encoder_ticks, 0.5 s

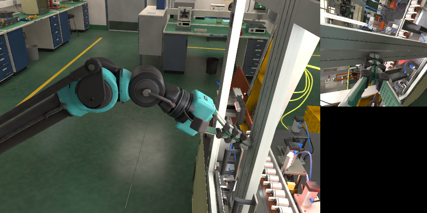R joints 81 5 58 -8 30 -81, 298 -732 1464, 6 -86 -50, -4 50 -87, 0. Camera -202 -581 1812, 87 7 -48, 10 -99 4
2974,2109,2708,1961,2393,1126,0

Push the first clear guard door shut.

2958,2025,2701,1931,2392,1158,40
